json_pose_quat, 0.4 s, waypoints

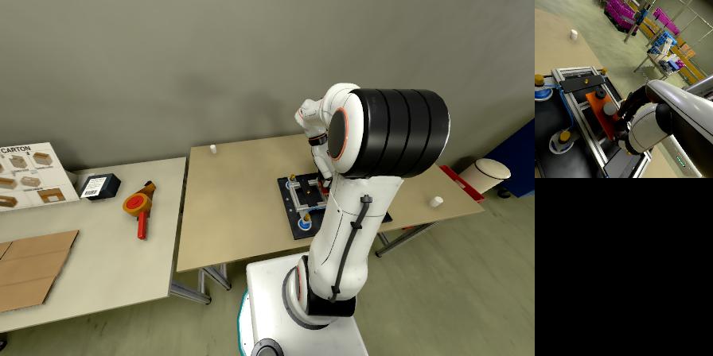R 415 -185 138, 0 0 -100, -87 -49 0, 36, tips 21 38 176, 34 96 178, 9 96 178, -14 57 93, -31 57 83. Base. Camera 16 142 725, 62 -12 -78, -19 -98 0
{"arm": {"position": [0.415, -0.185, 0.138], "rotation": [0.001, -0.863, 0.506, -0.002], "gripper": 0.036, "thumb": [0.021, 0.038, 0.176], "index": [0.034, 0.096, 0.178], "middle": [0.009, 0.096, 0.178], "ring": [-0.014, 0.057, 0.093], "little": [-0.031, 0.057, 0.083]}, "base": [0.000, 0.000, 0.000]}

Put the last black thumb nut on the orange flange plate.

{"arm": {"position": [0.415, -0.185, 0.137], "rotation": [-0.001, -0.862, 0.508, -0.002], "gripper": 0.025, "thumb": [0.021, 0.044, 0.177], "index": [0.034, 0.088, 0.178], "middle": [0.009, 0.089, 0.178], "little": [-0.030, 0.055, 0.084]}}
